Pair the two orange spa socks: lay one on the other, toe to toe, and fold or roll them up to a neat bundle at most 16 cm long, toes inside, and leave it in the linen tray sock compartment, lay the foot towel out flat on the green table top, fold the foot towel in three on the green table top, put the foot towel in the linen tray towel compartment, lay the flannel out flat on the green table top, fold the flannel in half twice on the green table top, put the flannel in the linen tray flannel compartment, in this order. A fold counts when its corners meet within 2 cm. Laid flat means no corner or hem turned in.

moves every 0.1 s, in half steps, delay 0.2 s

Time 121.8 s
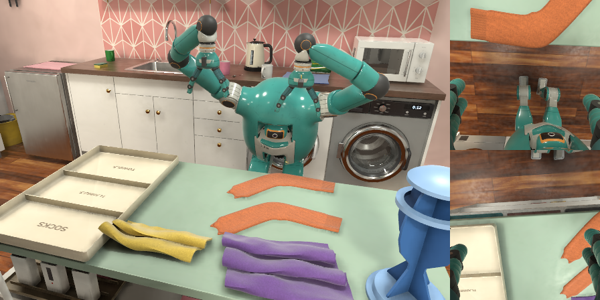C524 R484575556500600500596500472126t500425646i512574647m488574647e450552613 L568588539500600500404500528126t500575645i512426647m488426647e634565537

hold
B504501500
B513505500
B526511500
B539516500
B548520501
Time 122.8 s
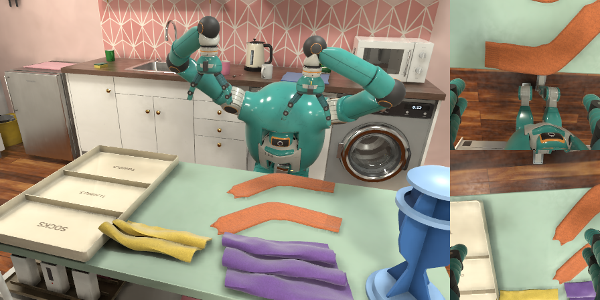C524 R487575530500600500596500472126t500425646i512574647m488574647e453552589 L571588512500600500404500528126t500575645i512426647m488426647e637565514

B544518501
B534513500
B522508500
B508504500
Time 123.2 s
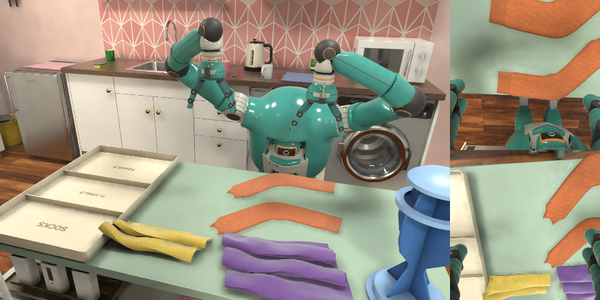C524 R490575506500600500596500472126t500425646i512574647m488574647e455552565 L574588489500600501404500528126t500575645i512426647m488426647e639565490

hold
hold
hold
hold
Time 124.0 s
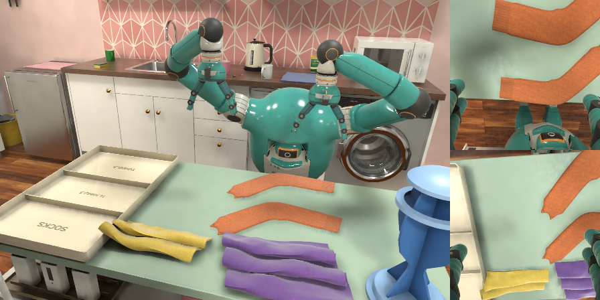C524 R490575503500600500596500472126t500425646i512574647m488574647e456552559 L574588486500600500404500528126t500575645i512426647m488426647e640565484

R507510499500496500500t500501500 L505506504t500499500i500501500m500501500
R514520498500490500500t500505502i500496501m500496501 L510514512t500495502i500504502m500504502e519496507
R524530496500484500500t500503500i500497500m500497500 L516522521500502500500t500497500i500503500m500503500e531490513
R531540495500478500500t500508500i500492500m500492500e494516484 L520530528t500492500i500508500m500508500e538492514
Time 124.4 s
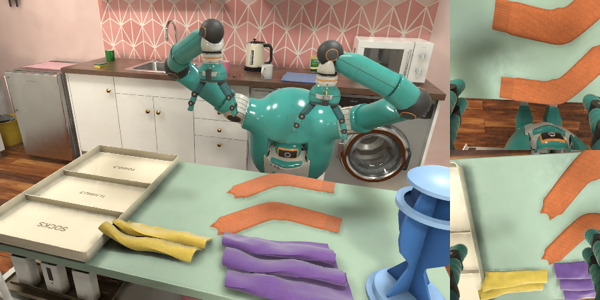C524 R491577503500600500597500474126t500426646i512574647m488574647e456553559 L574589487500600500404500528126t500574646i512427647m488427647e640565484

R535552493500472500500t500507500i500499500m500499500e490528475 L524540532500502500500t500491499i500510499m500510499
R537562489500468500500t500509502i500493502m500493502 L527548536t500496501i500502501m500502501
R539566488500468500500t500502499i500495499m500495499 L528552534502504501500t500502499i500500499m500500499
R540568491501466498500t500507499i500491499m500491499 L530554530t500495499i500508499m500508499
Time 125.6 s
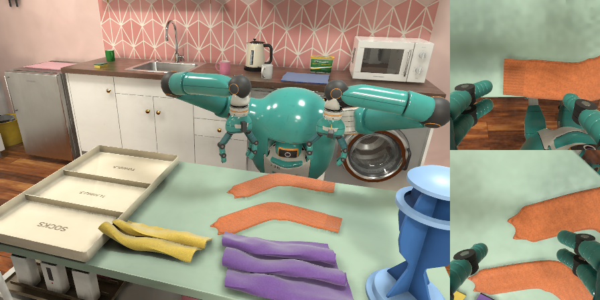C524 R512617498500600500590500543075t500450646i512542646m488542646e454566545 L588621504499600500406499534076t500551646i512458647m488458647e660573488

R512566499500486500500t500509500i500496500m500496500 L506554510t500491500i500504500m500504500
R507556499500496500500t500510500e500516491 L503546508t500490500
R504542500t500505499i500494499m500494499 L502534505t500495499i500506499m500506499
R503528499t500502500i500499500m500499500 L503524504t500498500i500501500m500501500
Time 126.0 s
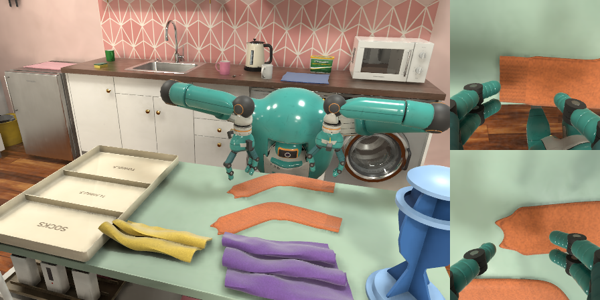C524 R515633498500600501583500556057t500460646i512534647m488535647e454573541 L590633507500600500406500535057t500540646i512466647m488466647e662577487

R503514499t500506499i500496500m500496500 L502512501t500495499i500503499m500503499
Rt500502500i500502500m500502500 Lt500498500i500498500m500498500
hold
Ri500502500m500502500
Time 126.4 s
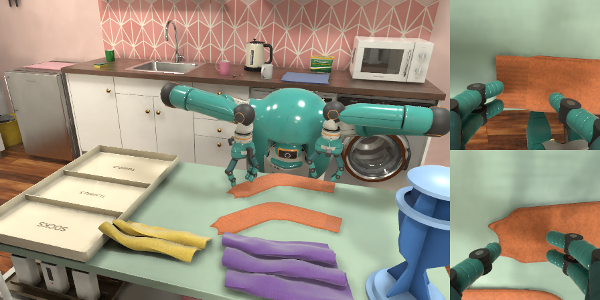C524 R516638498500600500583500556047t500466645i512531646m488531646e454574540 L590638507500600500406500535048t500534645i512469646m488469646e662580486

L500500500
R500506500 L500506500
R500512500 L499512502501502498500
R502516501 L496516503499504497500e478556472
R502518501e501498498 L496518503e469614458
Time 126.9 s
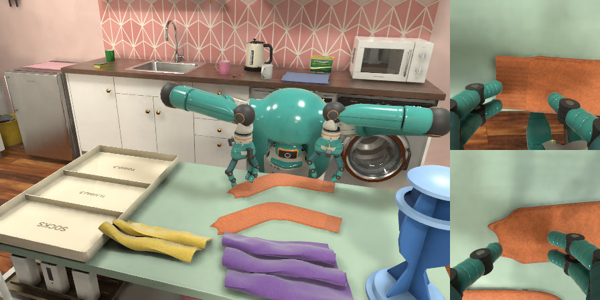C524 R516639498500600500583500556050t500466645i512533646m488533646e454575540 L590639507500600500406500535050t500534645i512467646m488467646e662580486

R504520500 L498520499500498500500e463642462
R504520502 L498522499e455646474
R504518502e498514495 L496520500501498503500e457624488
R502516501 L497516501e466588497
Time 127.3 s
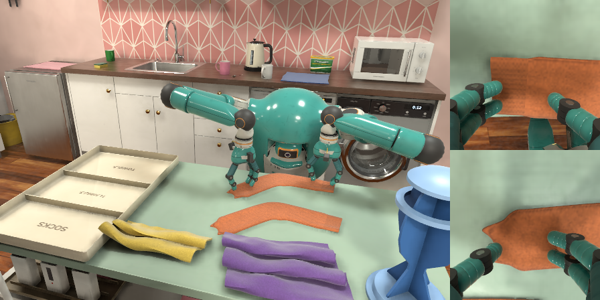C524 R517643498500600500583500556050t500466645i512533646m488533646e454575539 L590642507501600500407501536050t500534645i512467646m488467646e656600479

R500512500 L500510500e478548500
hold
hold
R500502500
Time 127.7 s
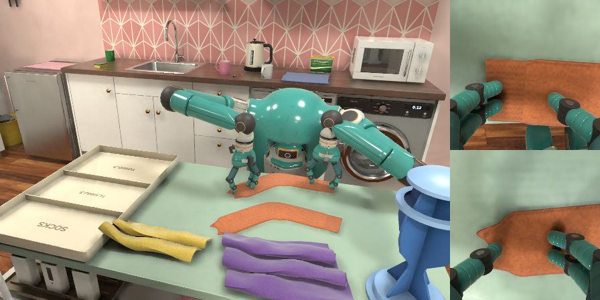C524 R517645498500600500583500556050t500466645i512533646m488533646e454577538 L589645507499600500406499535050t500534645i512467646m488467646e650620478

hold
Li500500501m500500501
Ri500501501m500501501
R500504500
R502508501 L501502498501498498500
hold
R500508500 L500502500m500499500
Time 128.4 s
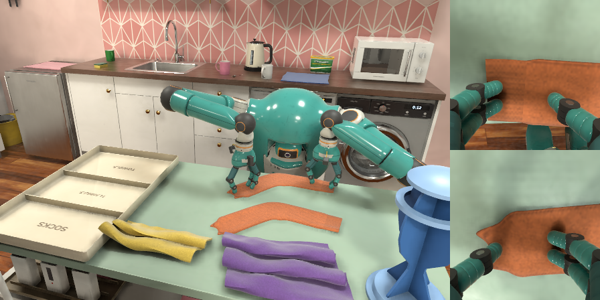C524 R517645498500600500583499556050t500466645i512533647m488533647e454577538 L589645508500600500406500535050t500534645i512467647m488467647e649620478

Li500499500
hold
Rt500503500i500498500m500498500 Lt500496500i500503500m500503500
R502508501t500508499i500494499m500494499 L497502501t500492499i500507499m500507499
R505508504t500517496i500487497m500487497 L495502502t500483496i500514497m500514497e502492501
R505506504t500525492i500480495m500480495 L492502503t500475491i500521494m500521494e504484500
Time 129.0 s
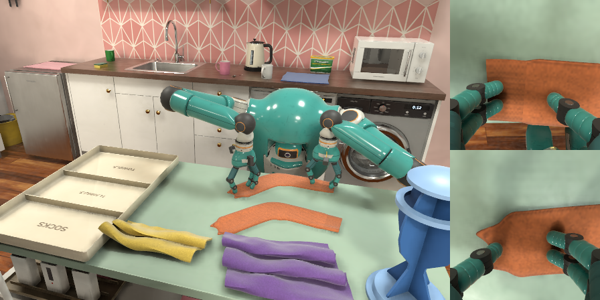C524 R517645498501600501583499556047t500467645i512531646m488531646e454577538 L589645508500600500406500534047t500532645i512468647m488468647e649620477

R505506504t500523492i500480495m500480495 L493500501t500476491i500520494m500520494e504482497
R505502504t500517494i500484496m500484496 L493500501t500484494i500516496m500516496e502482496
R507498504i500489498m500489498 L493498501t500495500i500507499m500507499
R507498504t500504501i500493500m500494500 L492498503t500516509i500489506m500489506e502482496
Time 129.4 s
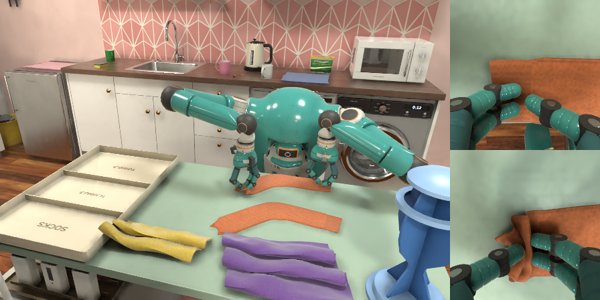C524 R518647499500600501583499556001t500493638i512511641m488511641e454577537 L588646508500600500406500535000t500506637i512490641m488490641e649617477

R506500505t500505500i500493499m500494499 L494500504t500513509i500491506m500491506
R506500505m500494499 L494498504t500508505i500494503m500494503e501480498
R506500505t500509497i500491497m500491498 L495498502t500501502i500500501m500500501
R507500504t500512494i500488495m500489496 L495498502t500498500i500502500m500502500e504482497
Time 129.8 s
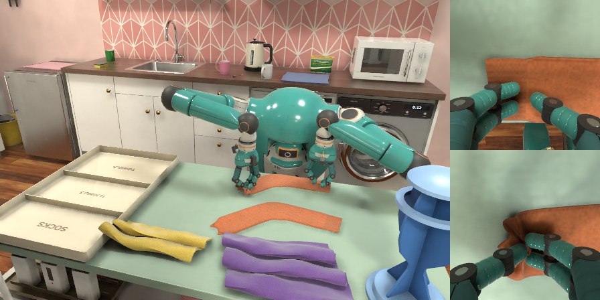C524 R519646500500600500583500556000t500494640i512508643m488507643e455577537 L586645509500600501406500534013t500515644i512485646m488485646e648614477

R507500504t500514494i500487495m500488495 L494500504t500488495i500510497m500510497e502480496
R505500503t500515492i500486494m500487494 L494498504t500479489i500517493m500517493e502480496
R505500504 L495498502t500478488i500518492m500518492
Rt500515492i500485493m500486494 L496500500t500486493e500490500
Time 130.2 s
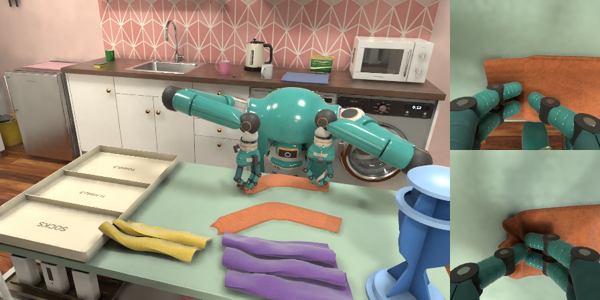C524 R521646501500600500583500556000t500495641i512508644m488507644e456576536 L585645509500600501406500534000t500508642i512491645m488491645e648609476

Lt500509506i500495504m500495504
Lt500508506i500497504m500496504
Rt500516491i500484493m500486493 Lt500505505m500499503
Lt500500502i500502501m500502501
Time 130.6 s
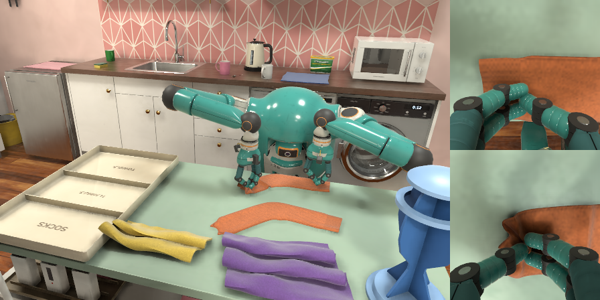C524 R521646502500600500583500556000t500495641i512507644m488506644e456576536 L584645509500600500406500534000t500504642i512494645m488494645e648607476

Lt500497501i500504500m500504500
Lt500496500i500504500m500505500
Rm500485493 L500496500t500496500i500505500m500505500
L504486497t500497499i500502499m500502499e506482501
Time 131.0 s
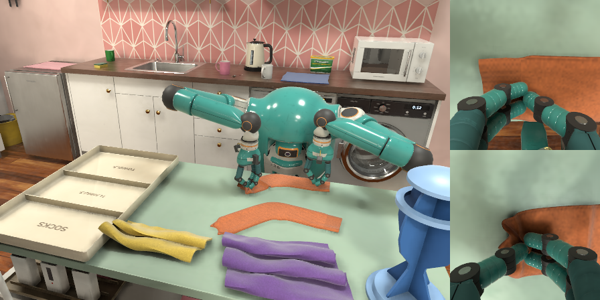C524 R521646502500600500583500556000t500495641i512507645m488506644e456576536 L584645509500600501406500534000t500506645i512495647m488495646e648607476

L504482495t500498499i500501499e513472502
Rt500517491 L504490497500498500500t500503499i500496499m500496499e512474503
L501498498t500505500i500495500m500495500
Ri500484492 L501502498499496497500t500514500i500486500m500486500
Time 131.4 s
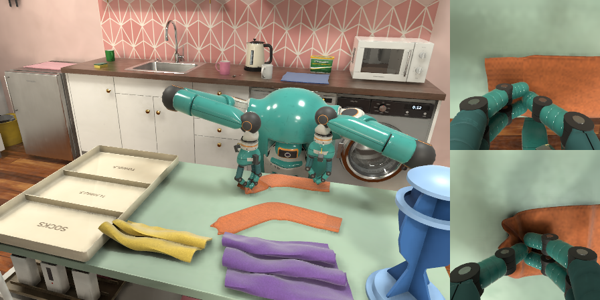C524 R521646502500600500583500556000t500495642i512507645m488505644e456576536 L585642509500600500406500534000t500506646i512496647m488496647e649604476

L504502497t500506500i500493500m500493500
Rt500517490 L502500496499496497500t500511500i500488500m500488500
L501502498t500516500i500484500m500484500
L500506500t500518500i500482500m500482500
